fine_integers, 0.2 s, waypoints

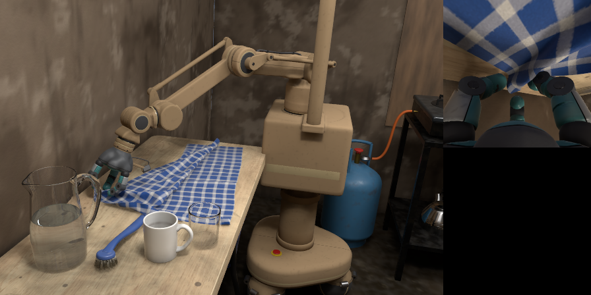R 559 693 36, 30 40 -87, -28 90 33, 34, tips 0 -28 119, 24 14 119, -24 14 119. Camera -14 1713 592, 20 -91 -35, -97 -23 4
55932,69313,3602,-3092,27187,5366,3419,0,-2766,11945,2384,1376,11939,-2364,1365,11911

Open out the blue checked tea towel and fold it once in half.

55931,69315,3603,-3092,27188,5368,3488,0,-2782,11933,2352,1427,11945,-2445,1432,11996
